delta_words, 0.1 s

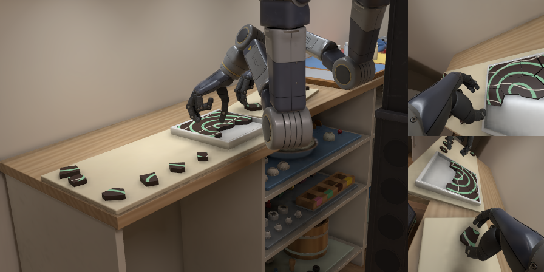R 144 487 1695, -2 100 -1, -92 -2 -39, 55, tips 15 12 124, 24 82 126, 7 82 126, -10 40 66, -21 39 60. L 0 444 1388, -2 100 0, 99 2 -17, 49, tips 15 -15 124, 24 -78 125, 7 -79 126, -10 -40 66, -22 -39 59. Base. Camera 532, -1 34 94, 100 4 0

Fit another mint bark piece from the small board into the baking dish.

R right 0 tipaway 0 open 1t500499500i500500500m500500500r500500501l500500500 L left 24 near 41 ccw 6 close 4t500497500i500501500m500503500r500500500l500500500 B500500500
